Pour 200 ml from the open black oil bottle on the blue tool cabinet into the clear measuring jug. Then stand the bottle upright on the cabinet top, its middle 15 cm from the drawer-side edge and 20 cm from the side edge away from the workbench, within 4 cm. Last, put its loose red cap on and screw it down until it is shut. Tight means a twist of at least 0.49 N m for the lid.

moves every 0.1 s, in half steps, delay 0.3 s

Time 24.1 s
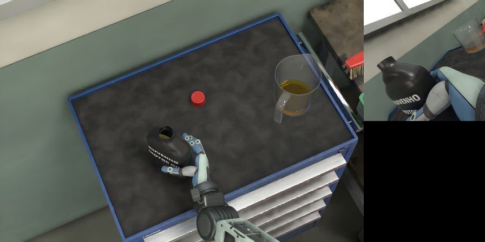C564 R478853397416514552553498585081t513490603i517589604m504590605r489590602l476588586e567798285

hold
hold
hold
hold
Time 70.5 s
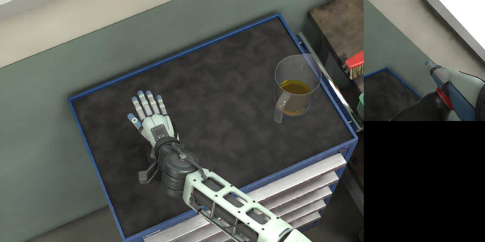C564 R463838407480587545466451580025t546587562i522621581m503629585r485621582l466603572e562799299

R498552508501498498500t500500501
R498554508499496497500
R498554508
R497554510503500499500t497501500
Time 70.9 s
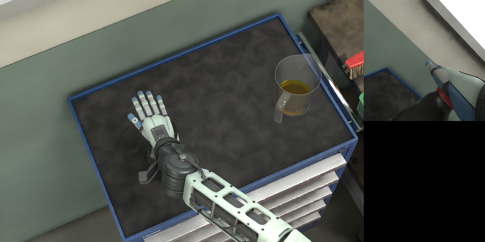C564 R463838407480587545466451580024t546588562i522621581m503629585r485621582l466603572e562798299

R501554514504516500500
R503554518504532500500
R505556519504538500500t499501499
R507556520505540499500
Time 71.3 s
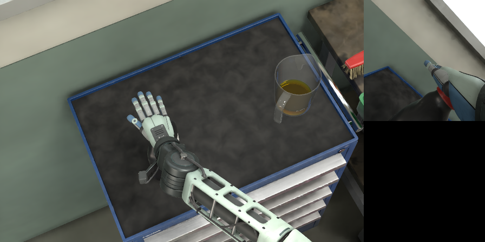C564 R463838407482588543465453581026t548587563i522621581m503629585r485621582l466603572e561799299

R507554520508538498500
R508554518510532499500
R504554516511520501500t499500500
R499552513510510503500
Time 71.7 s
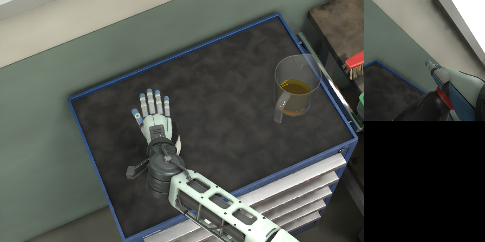C564 R465838408493590544487456589025t546587562i522621581m503629585r485621582l466603572e555799300

hold
hold
R499554513514504503500
R498554515518510505500t501500500
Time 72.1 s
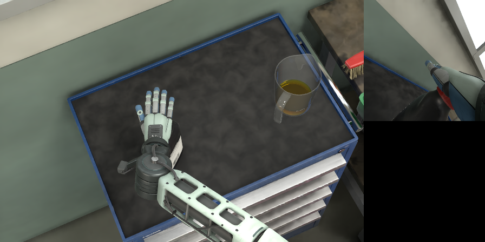C564 R466838409501590544498456590025t546588562i522621581m503629585r485621582l466603572e551800301

R503554518516530504500
R511556520514548499500t499501500
R512556519514550499500
R509556517516540500500t498501500
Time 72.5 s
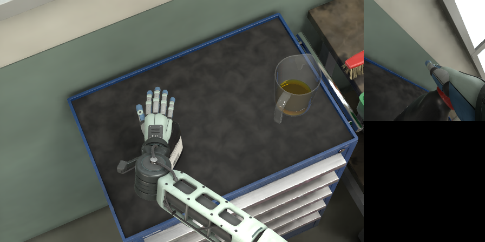C564 R466838410501589546502454589025t547587562i522621581m503629585r485621582l466603572e550800301

R497502501500494500500
Rt499500500
Rt498500501
hold
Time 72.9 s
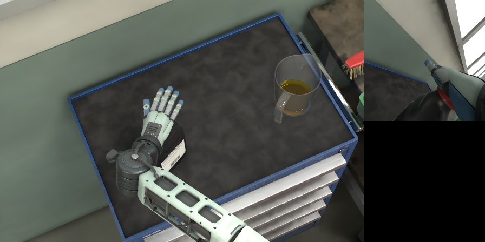C564 R469838411516589543526454585025t548587562i522621581m503629585r485621582l466603572e540803304

hold
Rt501500500
hold
hold
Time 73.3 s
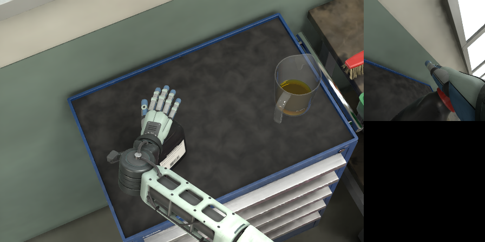C564 R468838411512590543519456588025t546587563i522621581m503629585r485621582l466603572e543802303

hold
Rt500500499
hold
R501512503505500503500t499500500
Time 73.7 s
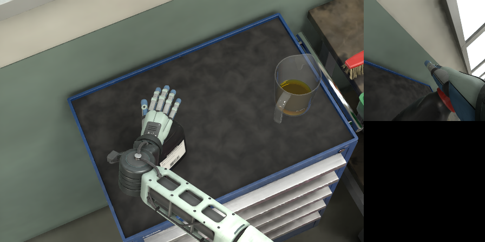C564 R468838411512589543519455587025t547587563i522621581m503629585r485621582l466603572e543802303

R501524505510500503500
R501536507511500504500
R500546509510500503500t500501500
R500552509510500503500
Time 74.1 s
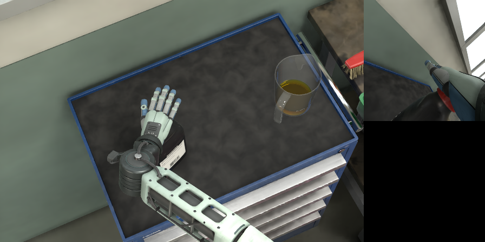C564 R468838411511589544519454587025t547587562i522621581m503629585r485621582l466603572e543802303

hold
R500550512t501500500
Rt498501500
Rt498501500
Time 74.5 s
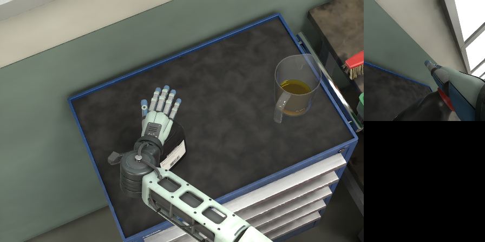C564 R468838411511589545519454587025t548587562i522621581m503629585r485621582l466603572e543802303

R500550512516502504500t499500500
hold
Rt499500500
Rt499501500
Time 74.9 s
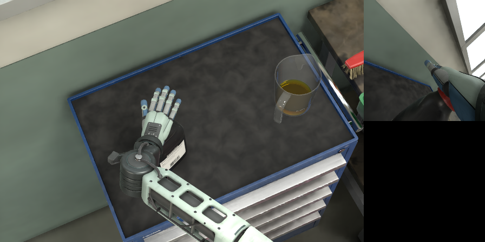C564 R468838411511589544519455587025t548587562i522621581m503629585r485621582l466603572e543802303

R500550512515500502500
Rt498501500
Rt499500500
Rt499500500
